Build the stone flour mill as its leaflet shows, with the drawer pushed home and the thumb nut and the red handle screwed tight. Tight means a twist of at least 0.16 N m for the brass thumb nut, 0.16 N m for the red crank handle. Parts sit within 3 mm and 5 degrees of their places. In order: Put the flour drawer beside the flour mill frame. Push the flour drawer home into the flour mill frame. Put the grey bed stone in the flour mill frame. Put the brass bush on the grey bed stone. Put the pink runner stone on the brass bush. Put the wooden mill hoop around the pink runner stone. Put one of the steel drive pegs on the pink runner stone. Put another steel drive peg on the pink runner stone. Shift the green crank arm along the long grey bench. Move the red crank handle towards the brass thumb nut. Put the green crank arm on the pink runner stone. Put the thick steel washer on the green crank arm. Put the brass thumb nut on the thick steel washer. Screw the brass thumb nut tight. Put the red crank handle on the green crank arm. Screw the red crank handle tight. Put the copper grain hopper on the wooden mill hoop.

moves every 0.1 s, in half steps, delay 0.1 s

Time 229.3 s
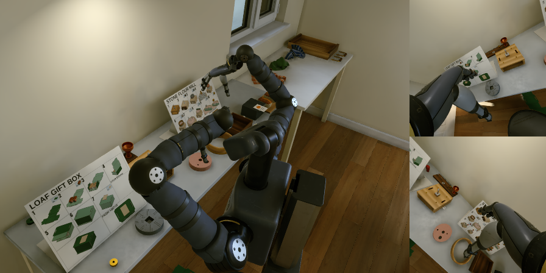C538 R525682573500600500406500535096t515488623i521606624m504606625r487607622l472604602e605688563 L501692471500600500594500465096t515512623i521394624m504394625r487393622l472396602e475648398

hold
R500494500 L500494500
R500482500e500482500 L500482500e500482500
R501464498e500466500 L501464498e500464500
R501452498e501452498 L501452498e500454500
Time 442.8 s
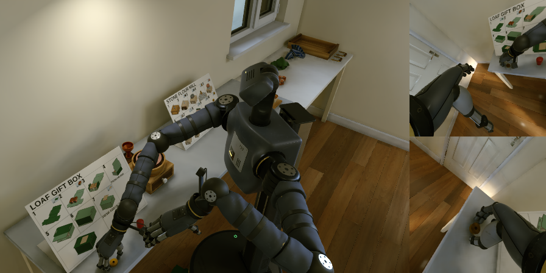C538 R434785420499600500442500419035t515521624i524571625m506572625r490540566l478539560e467714515 L492705395500600500599500517096t515528614i521379614m504378615r487378612l471382591e582684360

Rt500504500i500495500m500495500
Rt500504500i500495500m500495500
Rt500504500i500495500m500495500
Rt500505500i500495500m500495500
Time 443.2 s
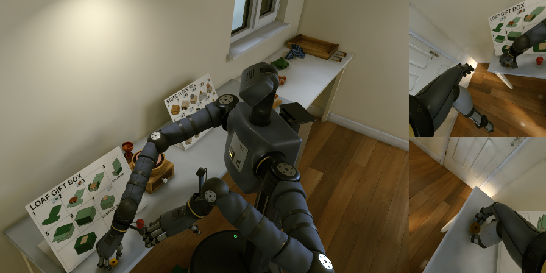C538 R434785420499600500442500419026t515525624i524566626m506566625r490540566l478539560e467714515 L492705395500600500599500517096t515528614i521379614m504378615r487378612l471382591e582684360

Rt500499500i500499500m500495500
Rt500502500i500498500m500499500
Rt500508498i499496498m500498498r500500499l501500499
Rt501514497i499494498m500497498r500500497l501500497
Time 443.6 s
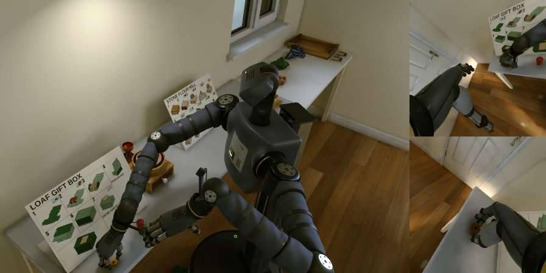C538 R434785420499600500442500419024t515524625i524564626m506563626r490540566l478539560e467714515 L492705395500600500599500517096t515528614i521379614m504378615r487378612l471382591e582684360

Rt501512497
Ri499494499m500496499r500500497l501500497
Rr500500497l501500497
Rt501511497i499493498m500495498
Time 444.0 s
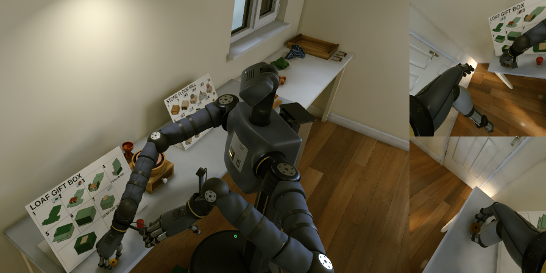C538 R434785420499600500442500419022t515527624i524564626m506563625r490540562l479539556e467714515 L492705395500600500599500517096t515528614i521379614m504378615r487378612l471382591e582684360

Ri499492498r500500497l500500498
Rr500500497l500500498
R500492500t501512497l500500498
R500482500r500501498l500501498
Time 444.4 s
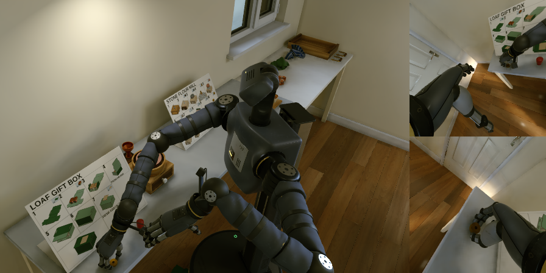C538 R434785420499600500442500419022t515527624i524564626m506563625r490540559l479539553e467714515 L492705395500600500599500517096t515528614i521379614m504378615r487378612l471382591e582684360

R499468502t501513497m500495498
R499456502r500501499l500501499e488472507
R502444501r499501499l500501499e486464510
R500432500t502514496i499492497m500494498e486460510
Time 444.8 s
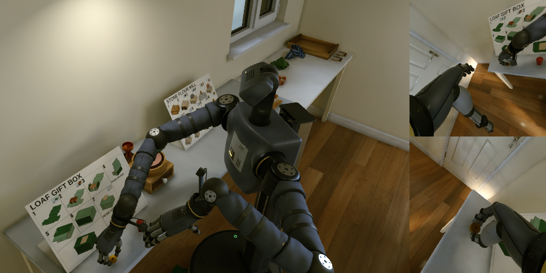C538 R434776420499600500442500419022t515527624i524564626m506563625r490541557l479541552e465709517 L492705395500600500599500517096t515528614i521379614m504378615r487378612l471382591e582684360

R500424500i499491497r499501499l500501499e487460509
R500420500r500501499e488456511
R502430501r500502499
R500446500
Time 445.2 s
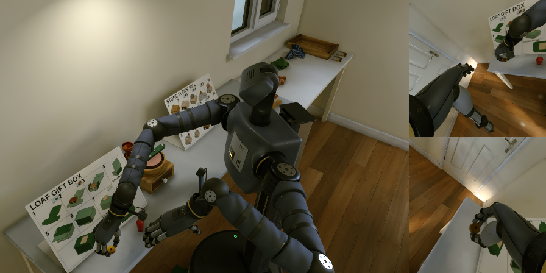C538 R434762420499600500442499419021t515527624i524564625m506563625r490542556l478542551e462702519 L492705395500600500599500517096t515528614i521379614m504378615r487378612l471382591e582684360

R500468500
hold
R500498500
hold
